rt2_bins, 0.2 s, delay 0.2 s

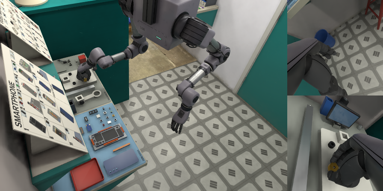R 340 -334 897, 1 1 -100, 72 -69 0, 18, tips 15 31 124, 22 64 125, 5 64 125, -12 42 56, -28 40 51. L 83 306 826, -33 10 -94, -94 7 34, 96, tips 15 12 123, 26 -105 124, 5 -106 125, -16 -106 122, -40 -102 103. Base. Camera 794 649 1857, -50 -47 -73, -72 69 5

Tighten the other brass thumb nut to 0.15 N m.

0 128 128 128 127 128 125 248 128 128 128 128 127 128 128 127 128 128 128 128 128 128 128 128 128 128 128 128 128 0 128 128 128 128 128 128 128 128 128 128 128 128 128 128 128 128 128 128
